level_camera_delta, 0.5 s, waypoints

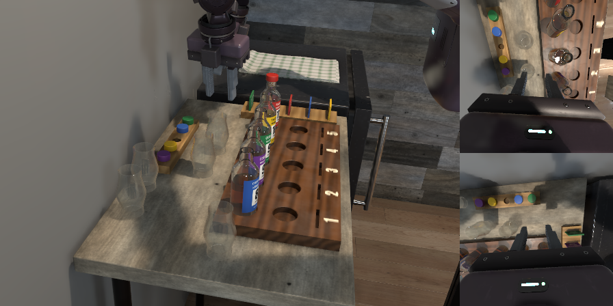R -9 375 1100, -18 98 4, 20 0 98, 38. L -3 360 900, 8 98 17, 92 -1 -39, 38. Base. Camera 1414, 2 49 87, 100 -4 0

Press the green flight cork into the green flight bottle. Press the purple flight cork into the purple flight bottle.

R448535503500500500500 L456518501502433500500
